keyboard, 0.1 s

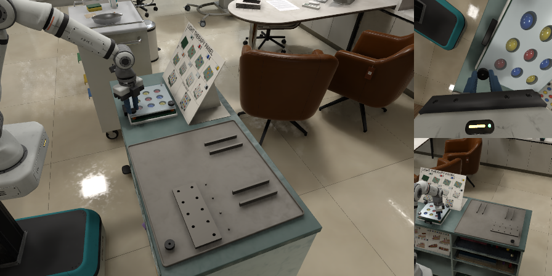R -290 707 968, -1 100 0, 61 0 79, 25. Base. Camera 781, 1 66 75, 100 -1 0

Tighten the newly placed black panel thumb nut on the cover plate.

> e12 x25
